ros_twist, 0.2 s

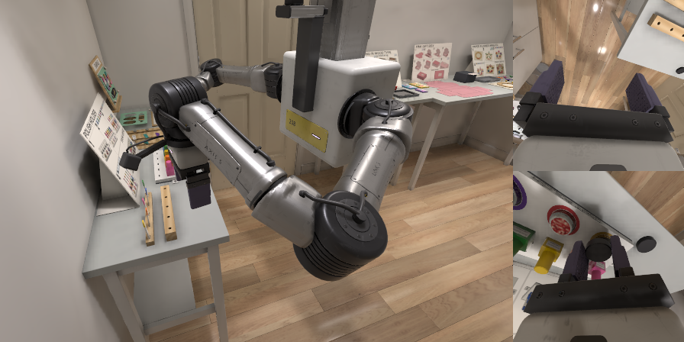R 390 -371 66, 0 1 -100, -60 80 1, 35. L 494 164 285, 0 0 -100, 0 -100 0, 94. Base. Camera 590 616 601, -40 -74 -53, -88 47 0

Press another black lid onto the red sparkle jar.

right_twist: {linear: {x: 0.001, y: -0.177, z: -0.023}, angular: {x: 0.00, y: 0.00, z: 0.00}}
right_gripper: {position: 0.027}
left_twist: {linear: {x: 0.000, y: 0.000, z: 0.000}, angular: {x: 0.00, y: 0.00, z: 0.00}}
left_gripper: {position: 0.094}
cmd_vel: {linear: {x: 0.000, y: 0.000}, angular: {z: 0.00}}
